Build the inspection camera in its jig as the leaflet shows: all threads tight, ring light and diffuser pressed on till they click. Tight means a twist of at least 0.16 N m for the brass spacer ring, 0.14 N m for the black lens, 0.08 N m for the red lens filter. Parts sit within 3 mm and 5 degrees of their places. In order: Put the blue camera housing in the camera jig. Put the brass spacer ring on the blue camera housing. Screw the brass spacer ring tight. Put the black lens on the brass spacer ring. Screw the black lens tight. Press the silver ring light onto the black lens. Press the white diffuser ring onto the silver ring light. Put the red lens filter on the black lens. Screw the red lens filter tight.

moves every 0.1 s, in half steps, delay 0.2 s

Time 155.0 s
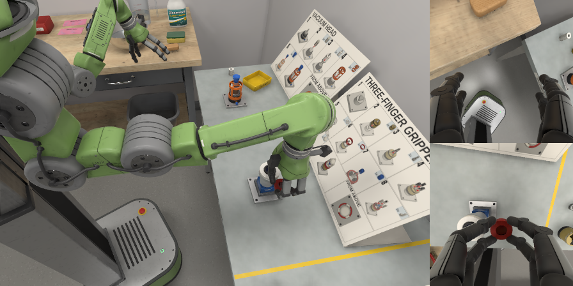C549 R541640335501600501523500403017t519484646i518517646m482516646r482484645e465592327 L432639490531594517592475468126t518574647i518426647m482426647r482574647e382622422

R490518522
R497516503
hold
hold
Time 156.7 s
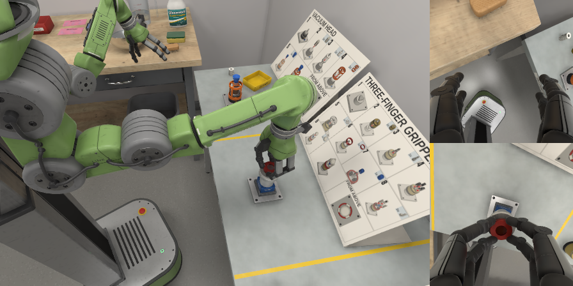C549 R537642347500600501543501410016t518483646i518516645m482516646r482485645e463594331 L432639490531594517592475468126t518574647i518426647m482426647r482574647e383623422

R498502499500604500500
R498502499500614500500t500510496i501488496m501486495r501512496
R498502499500618500500i501488496m501486495r501513495
R497502501500618500500
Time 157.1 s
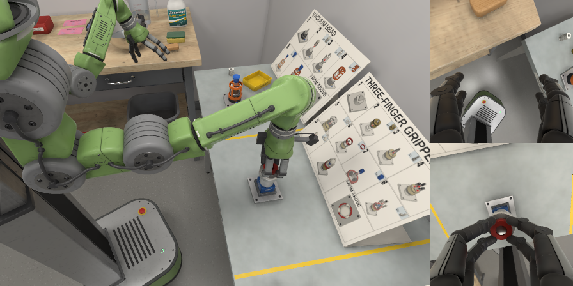C549 R537642347501600501483501402017t518484646i518517645m482516646r482484645e463597331 L432639490531594517592475468126t518574647i518426647m482426647r482574647e383623423

R500502500499618502500
R500502500499618502500e506508502
R500502500500618500500e501498503
R498502499500618500500
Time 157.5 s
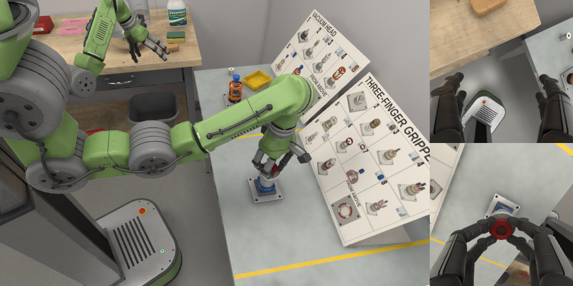C549 R537642348501600500410501457017t519484646i518517645m482516646r482484645e465602331 L432639490531594517592475468126t518574647i518426647m482426647r482574647e383623422

R498502499500616500500e506506502
R500500500500618500500i501488496m501486494r501513495e506500502
R500500500500618500500i501488496m501486494r501513495e504496501
R500502500500618500500i501488496m501486494r501513495e504496501
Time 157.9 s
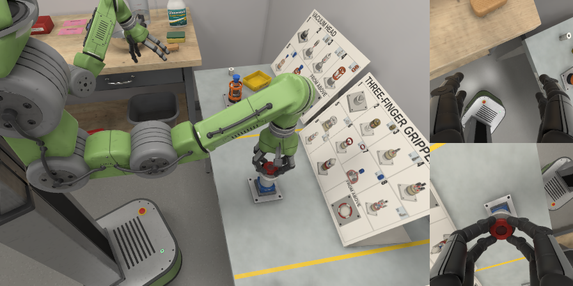C549 R537642348501600499404501529017t519484646i518517645m482516646r482484645e465603332 L432639490531594517592475468126t518574647i518426647m482426647r482574647e382622422

R499500497500616500500i501488496m501486495r501513495e504496501
R499500497502616501500i501488496m501486495r501513495e504498499
R501502498502616501500i501488496m501486495r501513495e504500499
R499500497500618500500i501488496m501486494r501513495e504498501
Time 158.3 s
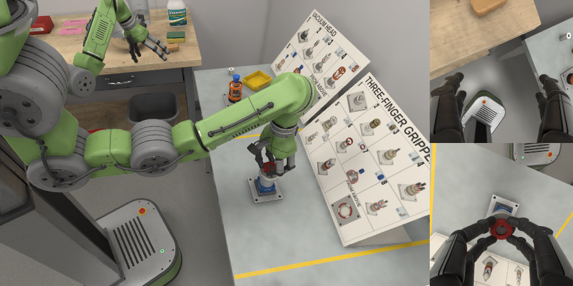C549 R537642347500600499459501591017t519484646i518517645m482516646r482484645e465602332 L432639490531594517592475468126t518574647i518426647m482426647r482574647e382622422

R499500497500618500500i501488496m501486494r501513495e502498501
R498500499500616500500i501488496m501486494r501513495e500498500
R499500497500616500500i501488496m501486495r501513495e503500499
R499500497500616500500i502488496m501486495r501513495e502504501
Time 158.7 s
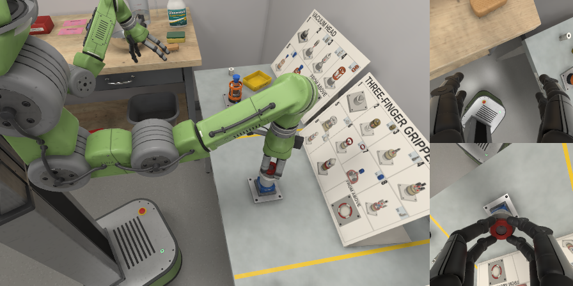C549 R537642347499600499542501591017t519484646i518517645m482516645r482484645e466601332 L432639490531594517592475468126t518574647i518426647m482426647r482574647e382622422

R499500497500614500500i502488496m502486495r502513495e500502500
R498500499500594500500i502488496m502486494r502513495
R498500499500568500500i502488496m502486494r502513495
R499500497501536498500i502488496m502486494r502513495
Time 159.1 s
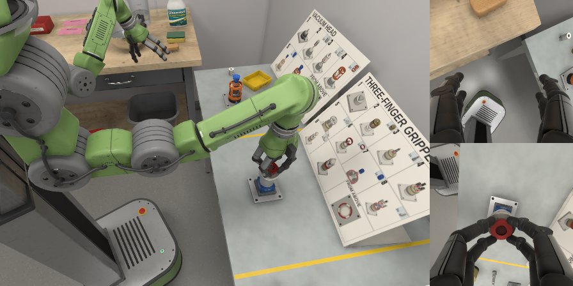C549 R537642347499600500595501531017t519484646i518517645m482516646r482484645e466601331 L432639490531594517592475468126t518574647i518426647m482426647r482574647e382622422

Ri502488496m502486495r502513495
R498500499500502500500t498510496i502488496m502486495r502513495
Ri502488496m502486495r502513495
Ri502488496m502486494r502513495
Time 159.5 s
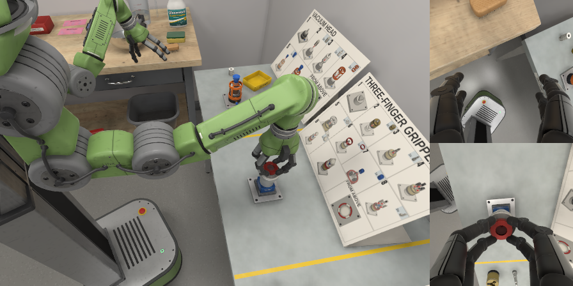C549 R537642347499600501600501509017t519484646i518517645m482516646r482484645e466603331 L432639490531594517592475468126t518574647i518426647m482426647r482574647e382622422

Rt499507497i501491497m501489496r501510497
R499500497500498500500t500503499i500497499m500496499r500503499
Rt500499500i500501500m500501500r500499500
R498498499500496500500t500499500i500501500m500501500r500499500
R498496499501490498500t500498500i500502500m500502500r500498500
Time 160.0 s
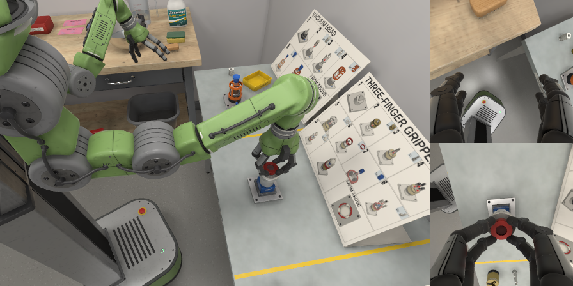C549 R537642347499600500600501509018t519483646i518517645m482517646r482483646e466603331 L432639490531594517592475468126t518574647i518426647m482426647r482574647e382622422

R498496499501472498500t500498500i500502500m500502500r500498500
R498494499499452497500t500494500i500506500m500506500r500494500
R498494499498424499500t499493500i500507500m500507500r500493500
R498496499500400500500t499492500i500505501
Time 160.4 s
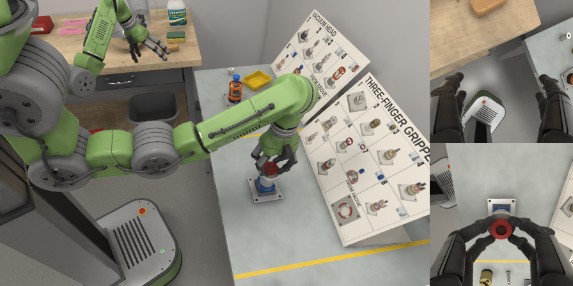C549 R537642347500600500597500523023t519481646i518520646m482519646r482480646e466602331 L432639490531594517592475468126t518574647i518426647m482426647r482574647e382622422

R498498499500388500500t499497500r500497500
R498500499500388500500
R498500499500388500500
R498500499500388500500t500501500
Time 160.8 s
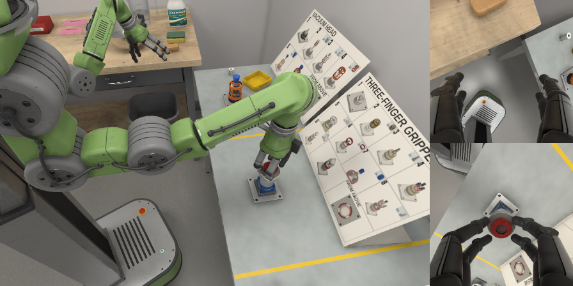C549 R537641347500600500550500587036t518473646i518526647m482526646r482474646e464598331 L432639490531594517592475468126t518574647i518426647m482426647r482574647e382622422

R498498499500388500500e500494500
R498498499500388500500
R498498499500388500500e502502501
R498498499500386500500
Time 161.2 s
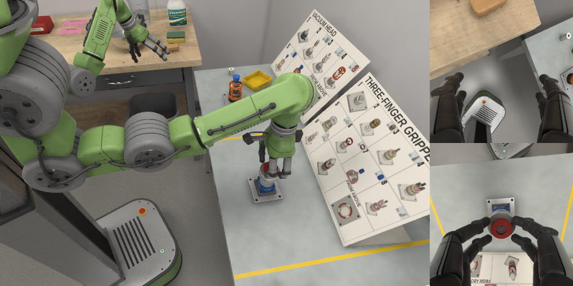C549 R537641347500600500480500598036t518474646i518526647m482526646r482474646e464596331 L432639490531594517592475468126t518574647i518426647m482426647r482574647e382622422

R498500499500386500500e502500501
R498498499500388500500e502502501
R499498497500388500500e502506501
R498498499500388500500e502500501
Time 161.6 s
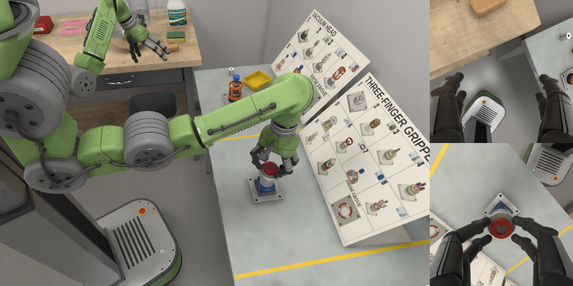C549 R537642347500600500415500552035t518474646i518526647m482526646r482474646e464596331 L432639490531594517592475468126t518574647i518426647m482426647r482574647e383623422

R498498499500388500500e500500500
R498498499500388500500e500500500
R498498499500388500500e500500500
R498498499500386500500e500500500
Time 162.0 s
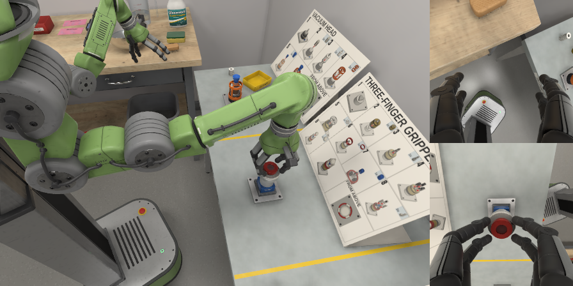C549 R537641347500600500403500474035t518474646i518526647m482526646r482474646e464596331 L432639490531594517592475468126t518574647i518426647m482426647r482574647e383623423

R498500499502386501500e500504500 Le502498501
R498500499502386501500e500504500
R499498497501388498500
R497498497501392498500e500500500 Le500498500
